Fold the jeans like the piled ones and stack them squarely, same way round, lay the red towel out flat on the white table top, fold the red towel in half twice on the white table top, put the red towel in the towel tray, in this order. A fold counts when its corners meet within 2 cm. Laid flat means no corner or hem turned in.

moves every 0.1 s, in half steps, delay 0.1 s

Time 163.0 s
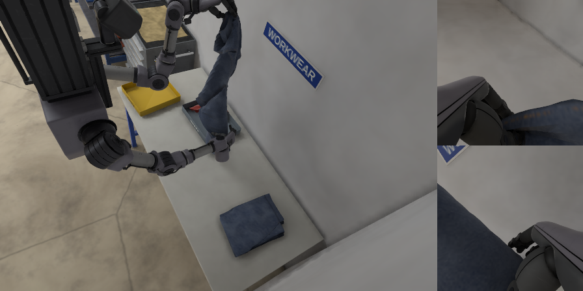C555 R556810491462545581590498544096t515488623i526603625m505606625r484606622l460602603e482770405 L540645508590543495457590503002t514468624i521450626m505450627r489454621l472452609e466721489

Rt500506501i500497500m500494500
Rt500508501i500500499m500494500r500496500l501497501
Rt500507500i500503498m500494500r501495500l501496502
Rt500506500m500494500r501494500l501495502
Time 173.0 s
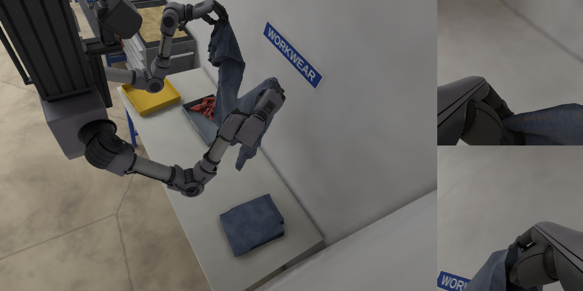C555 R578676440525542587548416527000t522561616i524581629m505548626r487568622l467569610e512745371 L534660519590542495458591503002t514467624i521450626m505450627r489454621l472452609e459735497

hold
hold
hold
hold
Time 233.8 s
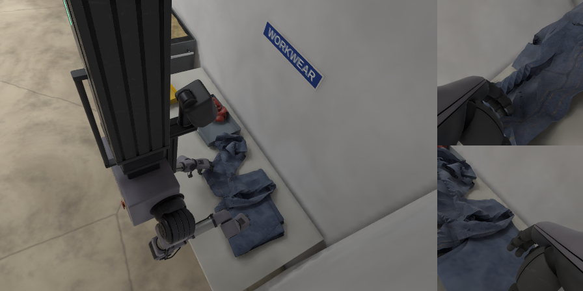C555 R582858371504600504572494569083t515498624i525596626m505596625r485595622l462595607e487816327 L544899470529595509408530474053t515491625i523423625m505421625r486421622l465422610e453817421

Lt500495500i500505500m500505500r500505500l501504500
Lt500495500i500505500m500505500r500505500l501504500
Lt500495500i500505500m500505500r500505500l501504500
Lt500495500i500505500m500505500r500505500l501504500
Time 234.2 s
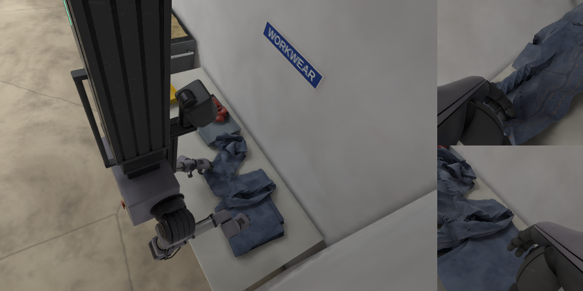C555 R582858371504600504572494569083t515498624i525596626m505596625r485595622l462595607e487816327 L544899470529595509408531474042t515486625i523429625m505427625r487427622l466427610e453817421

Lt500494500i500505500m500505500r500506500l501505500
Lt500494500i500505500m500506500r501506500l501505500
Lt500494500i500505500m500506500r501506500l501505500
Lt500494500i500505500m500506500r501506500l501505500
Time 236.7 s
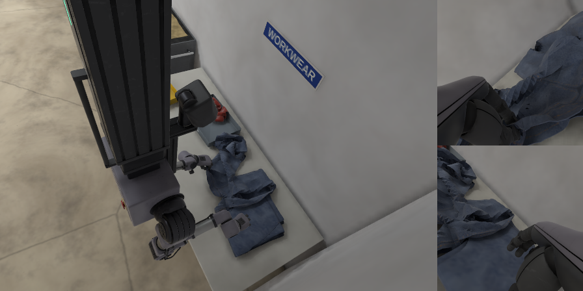C555 R582858371504600504572494569083t515498624i525596626m505596625r485595622l462595607e487816327 L545887471527596508407528476000t515461624i521450625m505449626r489453622l472452609e450817418

L505442503498506503500
L505444503498504503500
L505446503499504502500
L507444504501504498500
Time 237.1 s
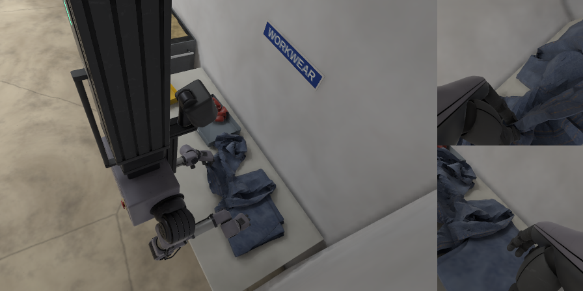C555 R582858371504600504572494569083t515498624i525596626m505596625r485595622l462595607e487816327 L546876471525597506406525479000t515461624i521450625m505449626r489453622l472452609e449817417

L506442506
L506444506501502498500
L506444506499504497500
L506444506
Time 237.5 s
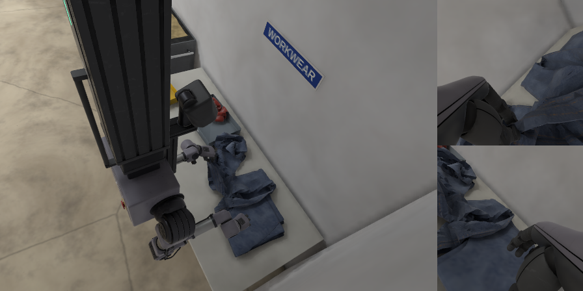C555 R582858370504600504572494569083t515498624i525596626m505596625r485595622l462595607e487816327 L548864472526596506406527481000t515461624i521450625m505449626r489453622l472452609e448817417

L504446505501502498500
L507444504501502498500
L507444504499504497500
L507444504499504497500
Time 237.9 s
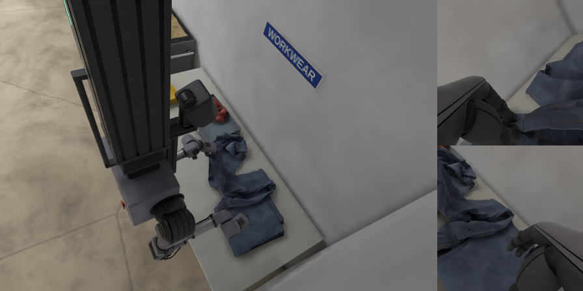C555 R582858370504600504572494569083t515498624i525596626m505596625r485595622l462595607e487816327 L549853473528596506406528483000t515461624i521450625m505449626r489453622l472452609e449817418

L507446504499504497500
L507444504
L507444504501502498500
L507442504502504497500
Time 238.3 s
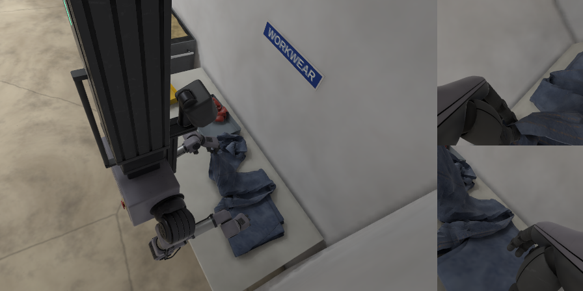C555 R582858371504600504572494569083t515498624i525596626m505596625r485595622l462595607e487816327 L550841474529595505406530485000t515461624i521450625m505449626r489453622l472452609e450817421

L505444503
L505444503499502497500
L505442503499504497500
L505444503
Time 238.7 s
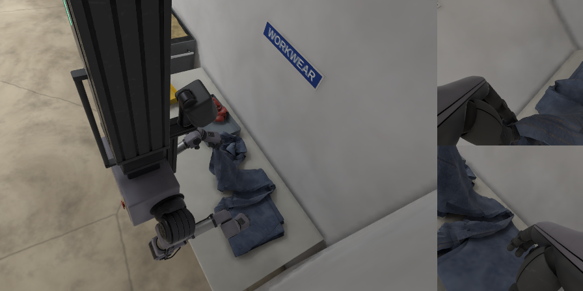C555 R582858371504600504572494569083t515498624i525596626m505596625r485595622l462595607e487816327 L552829474532595505406532487000t515461624i521450625m505449626r489453622l472452609e453817423

L505444503499502497500
L506446501499502497500
L503464502
L501482503500502500500
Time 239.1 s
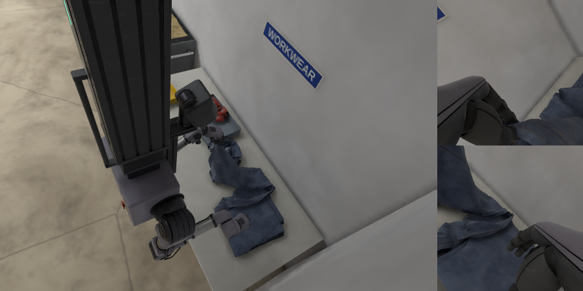C555 R582858370504600504572494569083t515498624i525596626m505596625r485595622l462595607e487816327 L553818475533594504406533489000t515461624i521450625m505449626r489453622l472452609e457817427

L500498500
hold
hold
hold
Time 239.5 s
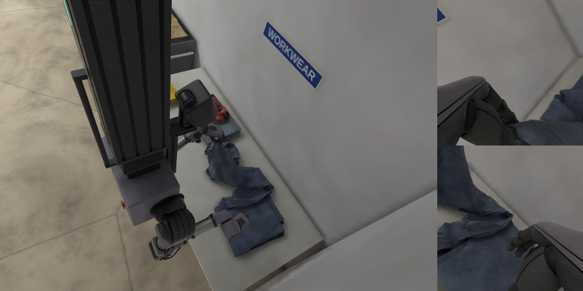C555 R582858371504600504572494569083t515498624i525596626m505596625r485595622l462595607e487816327 L553818475533594504406533490000t515461624i521450625m505449626r489453622l472452609e458816428

hold
hold
hold
hold
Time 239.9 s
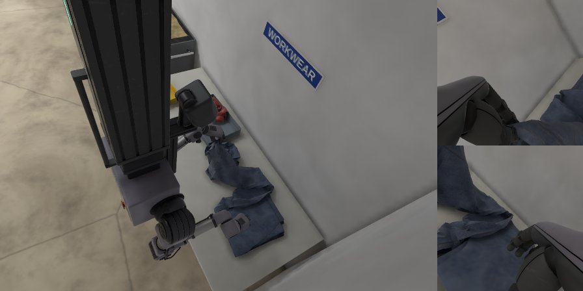C555 R582858371504600504572494569083t515498624i525596626m505596625r485595622l462595607e487816327 L553818475533594504406533490000t515461624i521450625m505449626r489453622l472452609e458816428

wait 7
R500494500e500494500 L499492502e500494500
R500482500e500482500 L499480502e500482500
R500466500e500466500 L500464500e501466498
R500454500e500458500 L500452500e503458499
R500444500e501456503 L500440500e506454501
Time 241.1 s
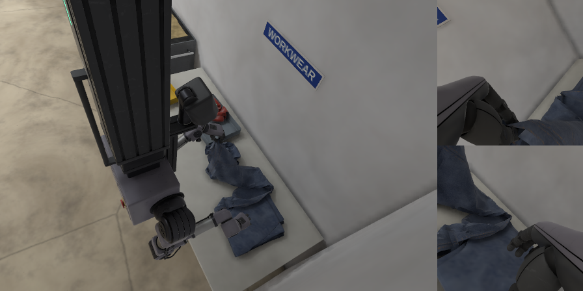C555 R582854370504600504572494569083t515498624i525596626m505596625r485595622l462595607e487813327 L553814475533594504406533490000t515461624i521450625m505449626r489453622l472452609e458813428

R500450500e501458503 L499446502e503458502
R502454501e502458501 L500452500e502456501
R500460500e500458500 L500458500e499458497
R500458500e500456500 L500456500e501456498
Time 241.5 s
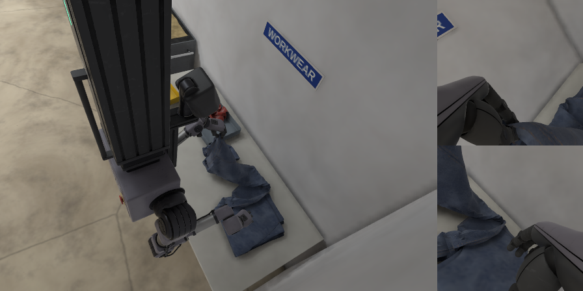C555 R582844370504600504573495569083t515498624i525596626m505596625r485595622l462595607e487803327 L553803475533594504406533490000t515461624i521450625m505449626r489453622l472452609e458804428

R499458502e500456500 L499454502e500456500
R501458503e500456500 L500454500e500456500
R502458501e500456500 L500454500e501456498
R500462500e501458498 L500462500e497458496
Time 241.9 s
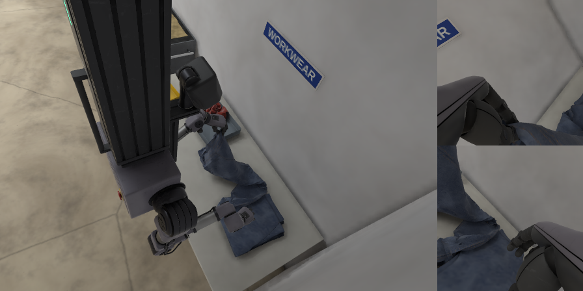C555 R582835371504600504572494569083t515498624i525596626m505596625r485595622l462595607e487794327 L553794475533594504406533490000t515461624i521450625m505449626r489453622l472452609e458795428

R500474500e499464497 L500474500e495464497
hold
hold
hold
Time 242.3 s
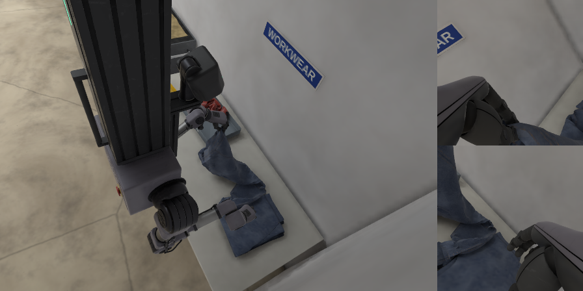C555 R582829371504600504572494569083t515498624i525596626m505596625r485595622l462595607e487787327 L553789475533594504406533490000t515461624i521450625m505449626r489453622l472452609e458787428

hold
hold
R500500500
L502496501 B499501500
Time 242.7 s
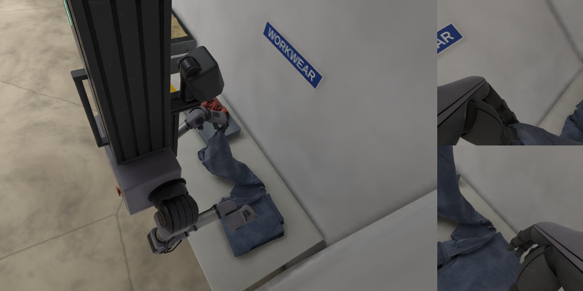C555 R582829371504600504572494569083t515498624i525596626m505596625r485595622l462595607e487787327 L553789475533594504406533490000t515461624i521450625m505449626r489453622l472452609e458788428

L506496501 B498502500
L512498500 B496503500
L517498498 B494504500
L520498497 B491506500
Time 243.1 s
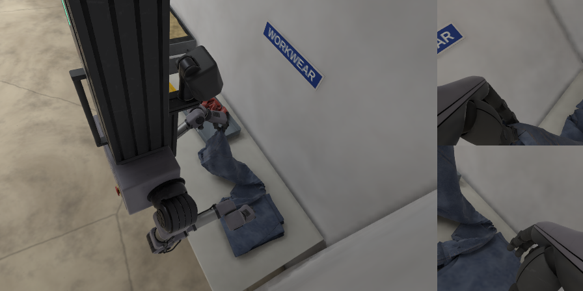C555 R581829371504600504572494569083t515498624i525596626m505596625r485595622l462595607e486787327 L553789475533594504406533490000t515461624i521450625m505449626r489453622l472452609e458788428

L522498498 B490507500
L526496499 B489508500
L529496498 B488508500
L531498497 B487509500
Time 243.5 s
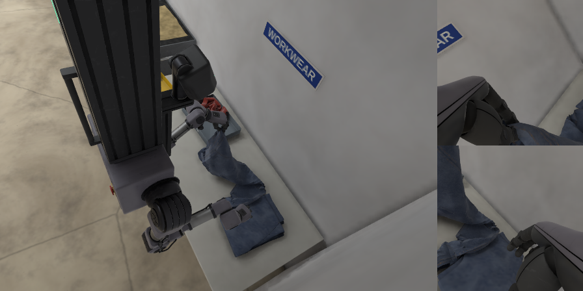C555 R576829371504600504573494569083t515498624i525596626m505596625r485595622l462595607e480787328 L553789475533594504406533490000t515461624i521450625m505449626r489453622l472452609e459786426

L531498494 B487509500
L531496497 B487509500
L531496497 B487509500
L529498498 B488509500
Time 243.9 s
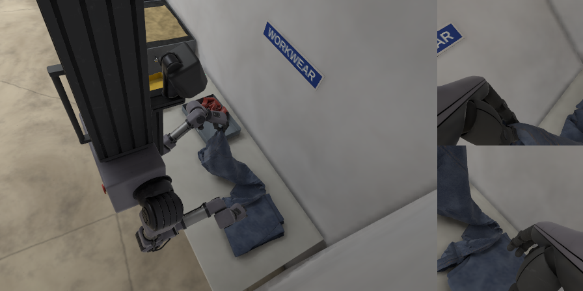C555 R570829372504600504573494569083t515498624i525596626m505596625r485595622l462595607e475787328 L553789475533594504406533490000t515461624i521450625m505449626r489453622l472452609e459785425

L527496497 B489508500
L524496498 B490507500
L520498497 B492506500
L514496499 B494505500
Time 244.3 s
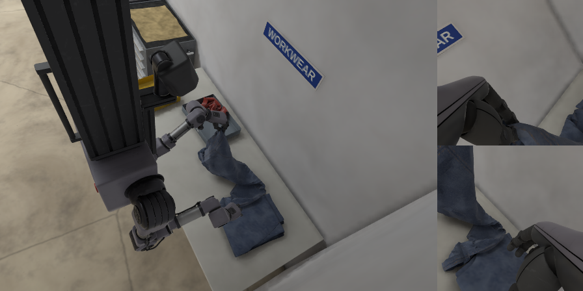C555 R564829373504600504573494569083t515498624i525596626m505596625r485595622l462595607e469787329 L553789475533594504406533490000t514461624i521450625m505449626r489453622l472452609e459784424

L512496500 B495503500
B497502500
hold
hold
